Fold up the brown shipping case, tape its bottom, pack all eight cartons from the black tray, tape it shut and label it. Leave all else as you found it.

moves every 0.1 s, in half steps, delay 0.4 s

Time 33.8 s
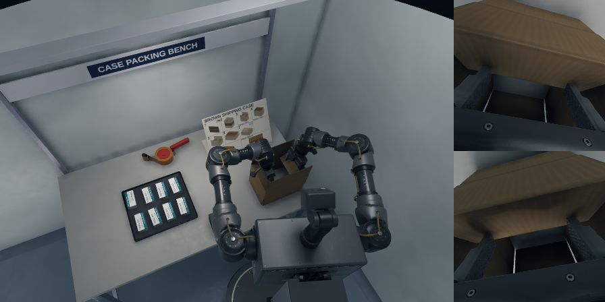C557 R594874468483598492538499408096e646774433 L559874453517598507462500593096e493788426

R512502507 L487506497
hold
hold
R498494500500500500500 L500496500500500500500
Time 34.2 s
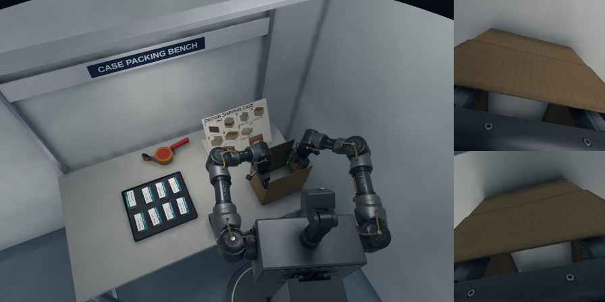C557 R602880471491600496538500407096e644779434 L551880450508600504462500593096e494789426

R468472487496500507500 L530476513502500493500
R436446474494500518460 L560448526508500482460
R438418474492498525460 L560416526510500475460
R460402481490498527460 L537394516510500473460e458452496
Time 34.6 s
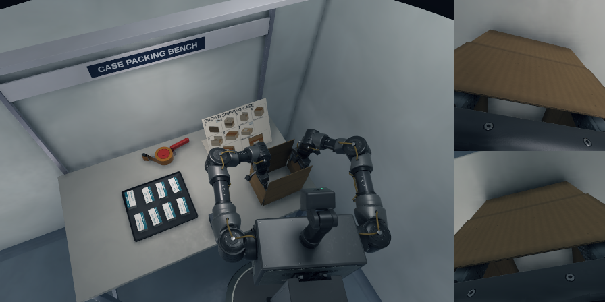C557 R602880471491600496538500408096e645779434 L551880450509600504462500593096e492790426

R477386489492498527460 L518382506508498473460
R485380491496498526460 L508382500502498475460
R491380490502498524460e562444477 L507384504496498476460
R493388481506496525463e569452473 L510392516492498475460
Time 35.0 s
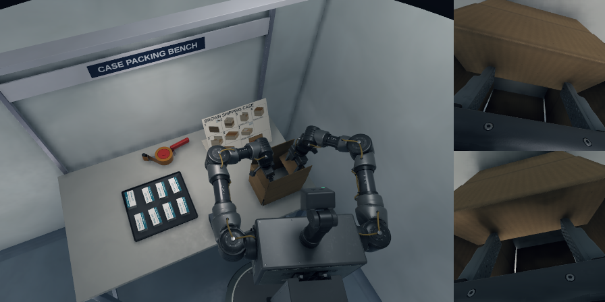C557 R592865467476597491538501408066e650772433 L561865455524597510462500593074e489783426

R496416450509496527500e590476465 L510416549489498474469
R498448416509496529500e605504460 L508446582489498474500
R498478400507498527500e603524458 L507478603490498476500
R499494395506498525500e589532460 L507498612492498477500
